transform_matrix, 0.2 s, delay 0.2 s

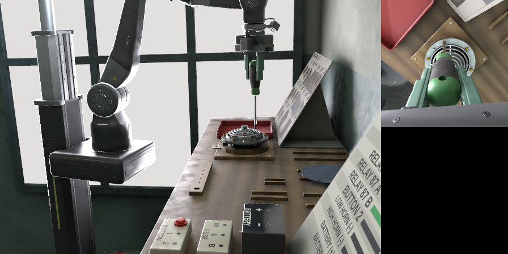R 580 7 225, 0 0 -100, 89 -45 0, 31. Base. Camera 893 -1253 378, -38 90 -23, 93 38 -4
matrix: 0.450 0.893 0.004 0.580 0.893 -0.450 -0.001 0.007 0.001 0.004 -1.000 0.225; gripper: 0.031
base: 0.000 0.000 0.000

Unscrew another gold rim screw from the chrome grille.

matrix: -0.410 0.912 -0.002 0.582 0.912 0.410 -0.003 0.006 -0.002 -0.003 -1.000 0.221; gripper: 0.021
